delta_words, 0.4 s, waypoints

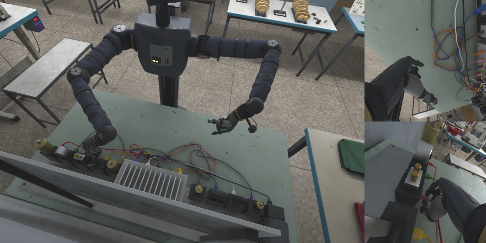R -403 836 359, -10 97 -24, -92 0 39, 0, tips 18 36 106, 18 57 108, 7 45 63, -10 43 56, -22 42 50. L 185 708 459, -94 34 3, -34 -94 1, 71, tips 15 12 123, 15 -105 124, 7 -43 74, -10 -40 66, -22 -39 60. Base. Camera 862, 4 82 57, 100 -5 0

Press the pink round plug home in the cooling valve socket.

R left 3 ccw 4t502516490i504482489m500500500r500500500l500500500 L right 0 close 1t500500500i500499499m500500500r500501500l500500500 B500500500
